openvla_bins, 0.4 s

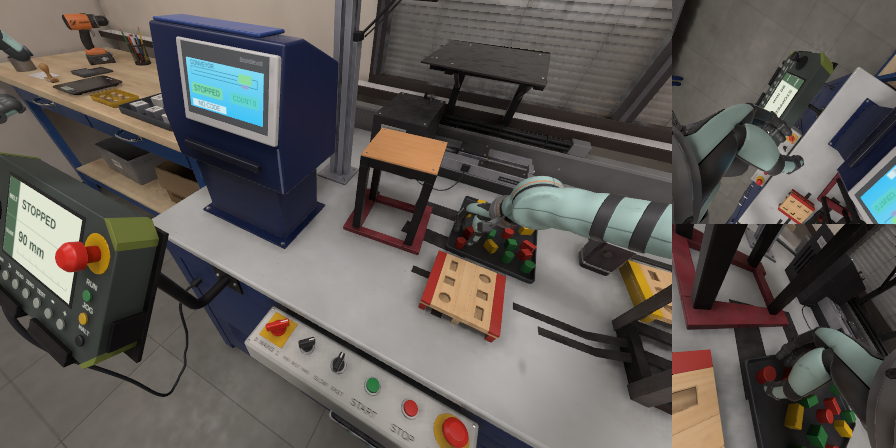R 315 25 639, -4 72 69, -13 -69 71, 35, tips 13 16 104, 20 63 105, 5 63 105. L -276 -124 219, 45 3 89, 40 -90 -18, 30, tips 13 -18 104, 20 -61 105, 6 -61 105. Base. Head -12 32. Camera 494, 4 -72 -69

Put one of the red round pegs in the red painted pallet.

127 137 137 128 128 128 86 128 130 128 128 127 128 128 127 128 128 128 128 128 128 128 96 128 128 128 128 128 128 128 128 128 128 128 128 128 128
